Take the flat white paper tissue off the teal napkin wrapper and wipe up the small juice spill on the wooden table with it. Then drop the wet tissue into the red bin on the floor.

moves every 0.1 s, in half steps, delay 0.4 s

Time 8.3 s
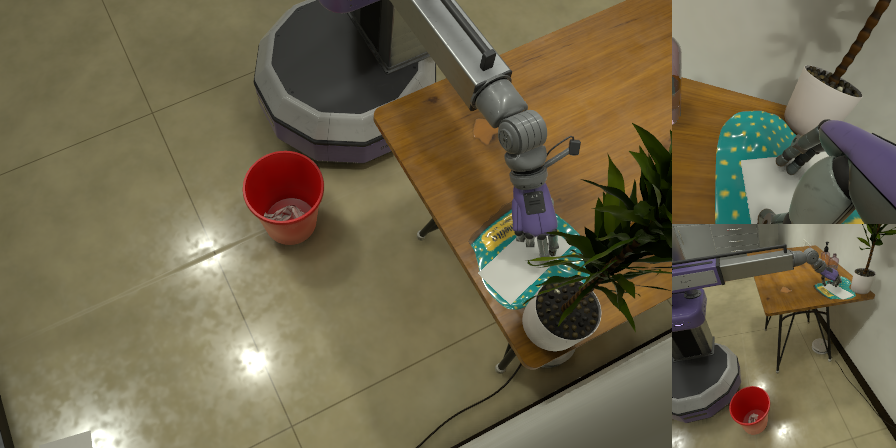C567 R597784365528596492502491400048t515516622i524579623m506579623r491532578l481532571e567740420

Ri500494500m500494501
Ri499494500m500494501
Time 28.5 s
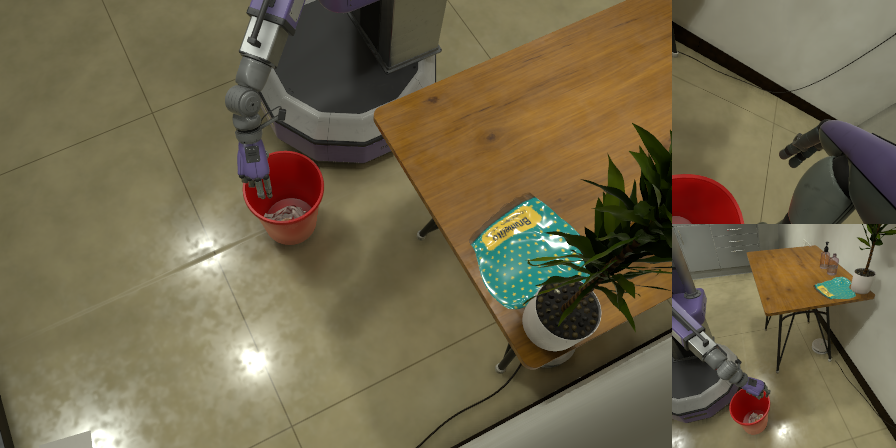C567 R449861439501600503512502401070t515505622i523590623m506590623r491532578l482532570e450799485

hold
hold
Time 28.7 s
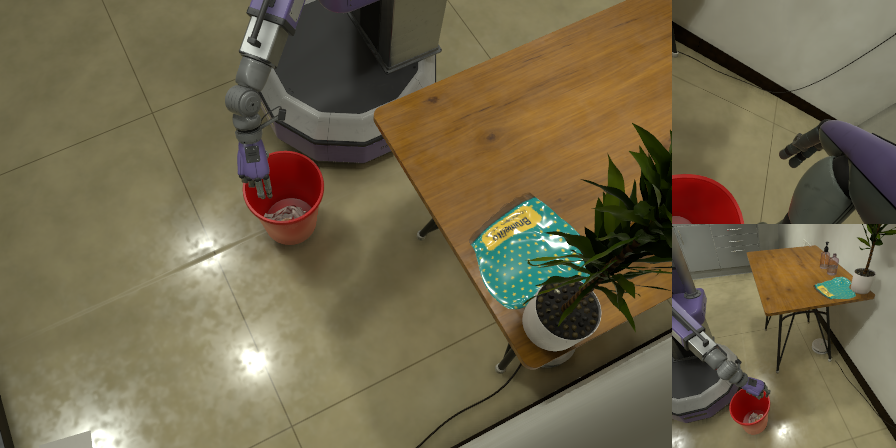C567 R449861439501600503512502401070t515505622i523590623m506590623r491532578l482532570e450799485

hold
hold
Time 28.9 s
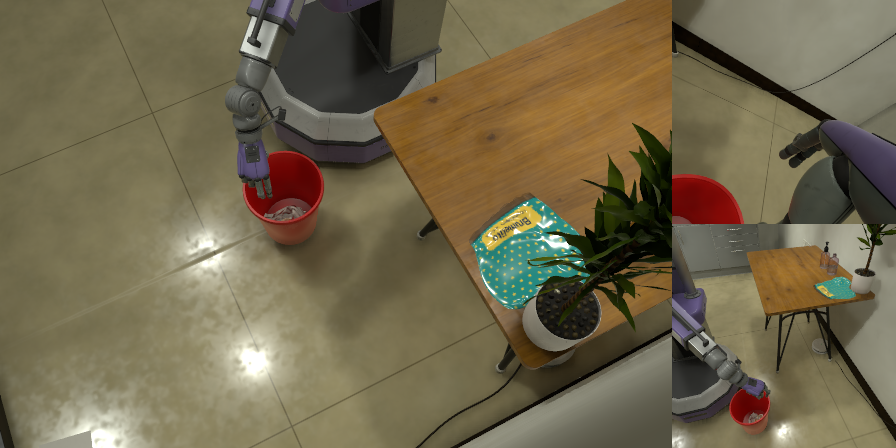C567 R449861439501600503512502401070t515505622i523590623m506590623r491532578l482532570e450799485

hold
hold
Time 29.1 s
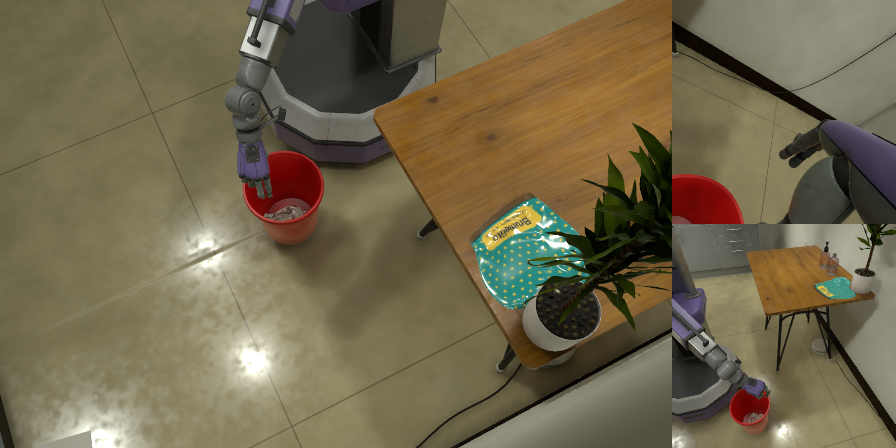C567 R449861439501600503512502401070t515505622i523590623m506590623r491532578l482532570e450799485

done
